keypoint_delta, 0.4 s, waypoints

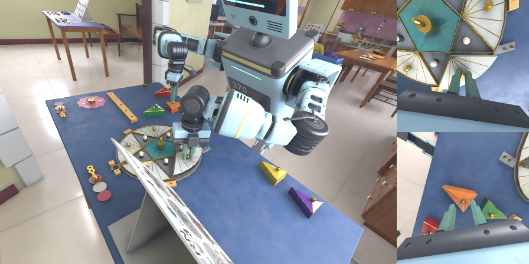R -61 416 855, 0 100 0, -19 0 -98, 34. L 26 450 483, 0 100 0, 98 0 20, 13. Base. Camera 495, 8 58 81, 99 -14 0

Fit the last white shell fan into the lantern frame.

R497515501502501499503500499 L499509500488499498513499502 B500500500
